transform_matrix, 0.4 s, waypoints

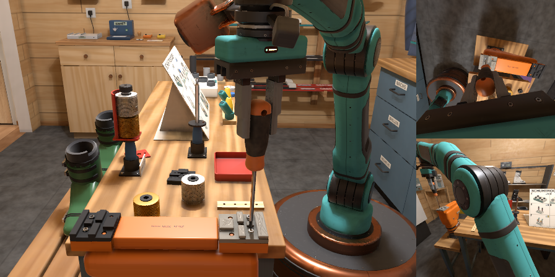R 863 -165 1116, 2 1 -100, 69 -72 0, 31. Camera 1338 -55 1292, -87 -33 -37, -36 93 1
matrix: 0.724 0.689 0.018 0.863 0.689 -0.725 0.011 -0.165 0.020 0.004 -1.000 1.116; gripper: 0.031

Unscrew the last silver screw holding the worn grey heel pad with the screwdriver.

matrix: 0.856 0.516 0.018 0.863 0.516 -0.856 0.009 -0.164 0.020 0.002 -1.000 1.111; gripper: 0.022
